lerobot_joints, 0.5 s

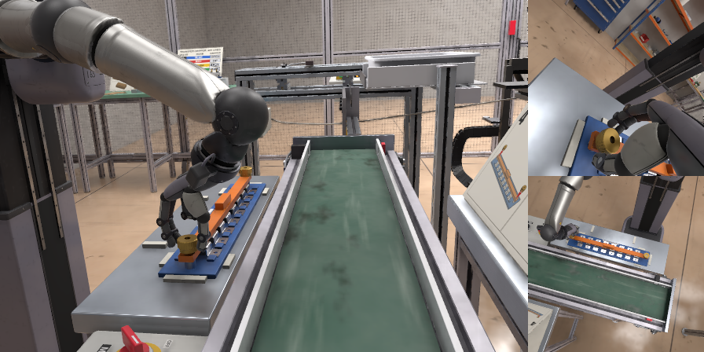R joints 90 45 47 41 132 99 10, 446 -398 889, 0 0 -100, -91 41 0, 36, tips 12 15 104, 20 64 105, 5 64 106, -8 34 56. Torso joints 830. Base. Camera 656 -964 1138, -16 95 -26, 99 15 -5
{"j1.pos": 90.2, "j2.pos": 45.4, "j3.pos": 46.8, "j4.pos": 41.4, "j5.pos": 132.2, "j6.pos": 99.4, "j7.pos": 10.1, "grip.pos": 44, "thumb_x.pos": 12.4, "thumb_y.pos": 15.4, "thumb_z.pos": 104.3, "index_x.pos": 20.4, "index_y.pos": 63.9, "index_z.pos": 105.5, "middle_x.pos": 5.3, "middle_y.pos": 63.6, "middle_z.pos": 105.5, "ring_x.pos": -8.4, "ring_y.pos": 33.5, "ring_z.pos": 55.6, "t1.pos": 829.6, "forward.pos": 0.0, "left.pos": 0.0, "turn_left.pos": 0.0}

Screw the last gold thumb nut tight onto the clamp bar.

{"j1.pos": 105.1, "j2.pos": 48.6, "j3.pos": 36.5, "j4.pos": 75.8, "j5.pos": 97.5, "j6.pos": 86.8, "j7.pos": -22.4, "grip.pos": 45, "thumb_x.pos": 12.5, "thumb_y.pos": 15.2, "thumb_z.pos": 104.3, "index_x.pos": 20.4, "index_y.pos": 64.0, "index_z.pos": 105.4, "middle_x.pos": 5.3, "middle_y.pos": 63.6, "middle_z.pos": 105.6, "ring_x.pos": -8.3, "ring_y.pos": 33.6, "ring_z.pos": 55.7, "t1.pos": 829.6, "forward.pos": 0.1, "left.pos": 0.0, "turn_left.pos": 0.0}
